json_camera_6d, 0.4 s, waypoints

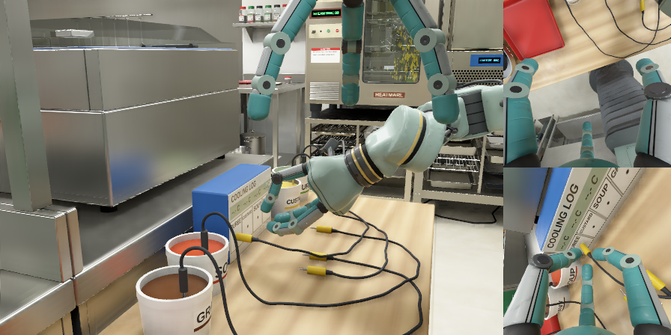R 38 77 730, -75 49 44, 54 84 -1, 20, tips 0 -18 147, 15 9 146, -16 9 147. L 85 -58 398, 1 97 24, 22 -23 95, 142, tips 0 82 147, 71 -41 147, -71 -41 147. Camera 328, -1 -97 -24
{"right": {"position": [0.038, 0.077, 0.730], "rotation": [0.374, -0.226, 0.900, 0.541, 0.841, -0.013], "gripper": 0.020, "thumb": [0.000, -0.018, 0.147], "index": [0.015, 0.009, 0.146], "middle": [-0.016, 0.009, 0.147]}, "left": {"position": [0.085, -0.058, 0.398], "rotation": [-0.976, -0.037, 0.214, 0.217, -0.234, 0.948], "gripper": 0.142, "thumb": [0.000, 0.082, 0.147], "index": [0.071, -0.041, 0.147], "middle": [-0.071, -0.041, 0.147]}}

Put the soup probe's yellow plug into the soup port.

{"right": {"position": [0.156, 0.078, 0.829], "rotation": [0.373, -0.227, 0.900, 0.542, 0.840, -0.013], "gripper": 0.020, "thumb": [0.000, -0.018, 0.147], "index": [0.015, 0.009, 0.146], "middle": [-0.016, 0.009, 0.147]}, "left": {"position": [0.085, -0.058, 0.398], "rotation": [-0.976, -0.036, 0.214, 0.216, -0.234, 0.948], "gripper": 0.142, "thumb": [0.000, 0.082, 0.147], "index": [0.071, -0.041, 0.147], "middle": [-0.071, -0.041, 0.147]}}
